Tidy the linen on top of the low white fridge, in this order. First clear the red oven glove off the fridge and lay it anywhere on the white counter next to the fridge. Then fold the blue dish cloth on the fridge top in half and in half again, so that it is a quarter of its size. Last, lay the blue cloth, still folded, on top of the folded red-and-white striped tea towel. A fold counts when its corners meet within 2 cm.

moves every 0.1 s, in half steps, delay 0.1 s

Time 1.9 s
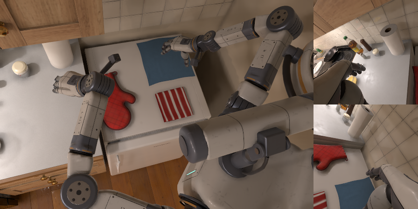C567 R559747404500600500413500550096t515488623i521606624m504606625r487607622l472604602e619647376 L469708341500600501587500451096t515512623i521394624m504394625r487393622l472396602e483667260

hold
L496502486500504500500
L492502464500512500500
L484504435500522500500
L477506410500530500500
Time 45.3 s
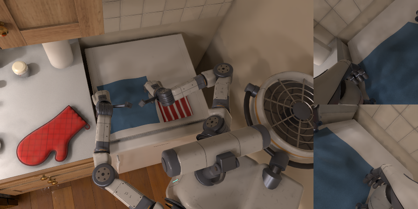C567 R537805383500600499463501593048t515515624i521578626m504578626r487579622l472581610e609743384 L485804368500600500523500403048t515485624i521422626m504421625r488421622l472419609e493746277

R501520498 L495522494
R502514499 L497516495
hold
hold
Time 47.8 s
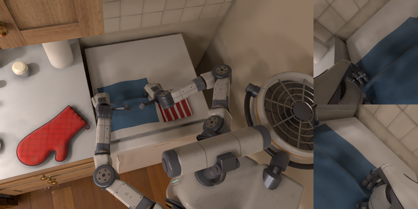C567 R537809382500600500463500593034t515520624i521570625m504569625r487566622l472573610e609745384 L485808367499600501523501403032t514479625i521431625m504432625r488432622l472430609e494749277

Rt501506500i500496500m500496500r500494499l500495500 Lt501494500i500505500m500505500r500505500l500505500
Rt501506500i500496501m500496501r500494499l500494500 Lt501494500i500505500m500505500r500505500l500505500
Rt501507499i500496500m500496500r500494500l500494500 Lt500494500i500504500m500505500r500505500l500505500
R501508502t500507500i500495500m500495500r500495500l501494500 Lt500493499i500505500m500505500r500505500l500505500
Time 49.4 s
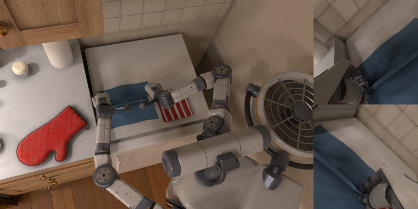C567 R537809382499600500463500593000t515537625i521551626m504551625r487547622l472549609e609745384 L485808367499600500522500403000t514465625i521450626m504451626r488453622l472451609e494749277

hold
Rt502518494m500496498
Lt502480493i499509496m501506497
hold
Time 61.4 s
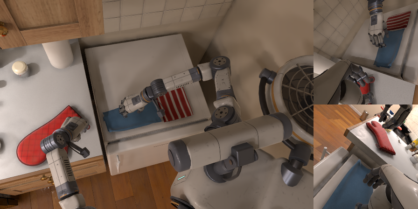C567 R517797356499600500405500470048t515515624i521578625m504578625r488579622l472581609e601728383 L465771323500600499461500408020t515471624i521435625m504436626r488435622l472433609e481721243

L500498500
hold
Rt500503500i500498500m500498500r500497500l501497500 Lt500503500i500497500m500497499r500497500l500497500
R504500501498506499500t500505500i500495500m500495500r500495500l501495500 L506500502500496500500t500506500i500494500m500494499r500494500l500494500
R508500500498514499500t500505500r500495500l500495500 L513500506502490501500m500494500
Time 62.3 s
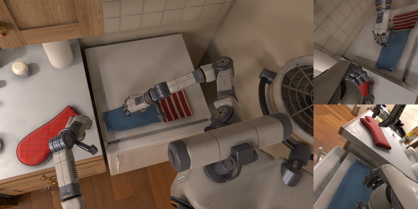C567 R520797356499600500401500486036t515521624i521572625m504572625r488572622l472574609e605728382 L469772325500600500472500404032t515477624i521429625m504429625r487429622l472427609e481721240

R527500500500536500500t500499500i500499500 L538504520502476501500
R526500497500536500500t500505499i500496499m500498499 L536502519502476501500
R525500499500538500500t499500500i500501500m500499500 L537504517502476499500
R525500499499536502500i500501500 L535504517502476499500
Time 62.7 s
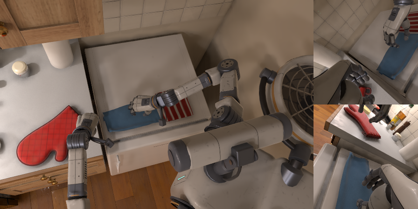C567 R526797356499600500401498513032t515523624i521570625m504571625r488571622l473573609e610729381 L478772329499600502489502401032t515477624i521429625m504429625r487429622l472427609e481721238

R525500499499536502500 L533508516502478501500e500498508
R525500499500536500500 L531510516502476501500
R521500498500538500500 L527512514502476499500
R519502499500538500500 L526514512502476499500
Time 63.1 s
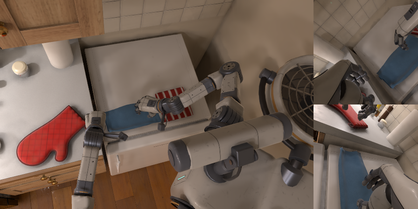C567 R532797356498600501408497540032t515524624i521570625m504570625r488571622l473573609e613731379 L485774333499600503507503400032t515477624i521429625m504429625r487429622l472427609e481721240

R520504498500536500500 L523520513502480501500
R520504498500536500500 L526528516502484501500
R521508498500536500500 L526540516500490500500
R525510499500536500500 L523554515500496500500
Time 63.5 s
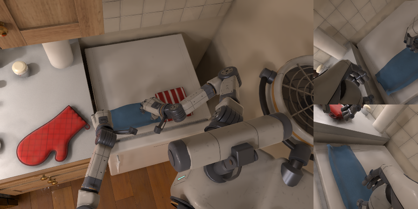C567 R536798356497600502423497564032t515524624i521570625m504570625r488571622l473573609e613737376 L490778336498600504522505403032t515477624i521429625m504429625r487429622l472427609e483726243

R528512498500536500500 L515564513
R526512497500536500500e494526484 L509568511
R521512498500532500500 L504560507
R515512498500526500500 L501550504
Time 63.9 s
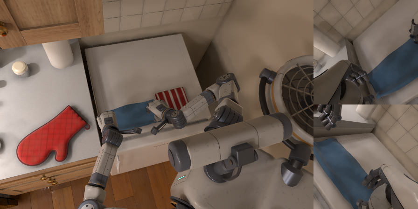C567 R542800355497600503444496583032t515524624i521570625m504570625r488571622l473573609e613743372 L494792339499600504524504403032t515477624i521429625m504429625r487429622l472427609e486734247

R511510499501520498500 L501540502
R509506498501514498500 L501528502
R504504499500510500500 L501516502e501500504
R502502501500504500500 Le499496502
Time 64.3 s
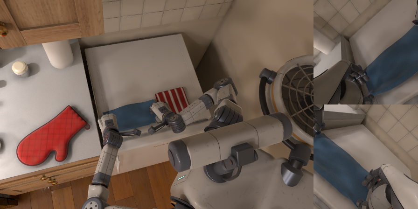C567 R545802355498600503458496591032t515524624i521570625m504570625r488571622l473573609e612747369 L494801340499600504524504403032t515477624i521429625m504429625r487429622l472427609e489738249

R500500500
hold
hold
R500506500 L501506498
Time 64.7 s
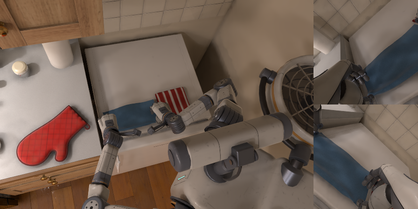C567 R545802355498600504460496591032t515524624i521570625m504570625r488571622l473573609e612747369 L494801340498600504524505403032t515477624i521429625m504429625r487429622l472427609e489738249

R501514498 L501514498
R502522494 L501522498
R500526494 L501526498
R499524496 L501524496
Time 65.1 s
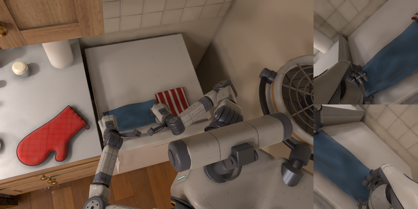C567 R545806354498600503460496591032t515524624i521570625m504570625r488571622l473573609e612748368 L494805340499600504524505403032t515477624i521429625m504429625r487429622l472427609e490739249

R501518498 L501518498
R501510498 L501510498501500498500
hold
hold
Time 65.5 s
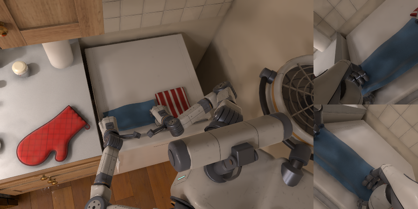C567 R545809354498600503460496591032t515524624i521570625m504570625r488571622l473573609e612750366 L495808339499600505524505403032t515477624i521429625m504429625r487429622l472427609e491741249

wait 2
R500504500 L499504502
R500508500 L499508502
R500508500 L500512500
R501510502t501499500 L500514500
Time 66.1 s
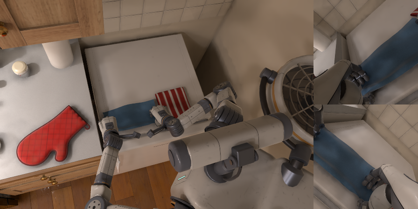C567 R545809354498600504460496591031t514524624i521570625m504570625r488571622l473573609e612750366 L494808340499600505524505403033t515477624i521429625m504429625r487429622l472427609e491741249

hold
R501508502t501499501 L501512498t501498501
Rt501500500r500495500l500494500 Lm501500500
Rt501506500i500497500m500499500
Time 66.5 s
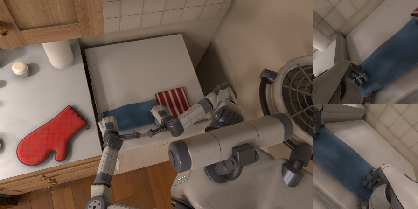C567 R545809354498600503460496591032t514524624i521570625m504570625r488571622l473573609e612750366 L495808340499600505524505403033t514478624i521429625m504429625r487429622l472427609e491741250

Rt501511498i500494499m500497499
Rr500498500
Rt501507499r500498500l500498500 Lt502498500m499500500
Rt500500501i500499500m500499500r500497500l500498500
